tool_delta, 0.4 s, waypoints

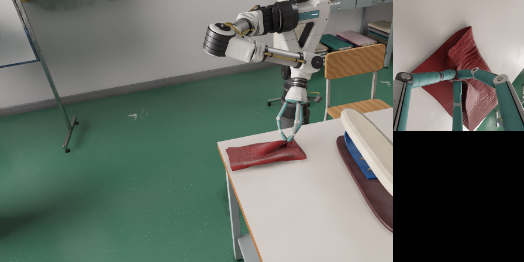R 269 741 1043, -29 83 -48, -76 -50 -42, 4, tips 0 -11 198, 4 -1 200, -9 3 199. Base. Camera 787, -7 53 84, 99 13 0

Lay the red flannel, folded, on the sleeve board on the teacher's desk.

R488487503489505500497t500507498i485495494m514494495
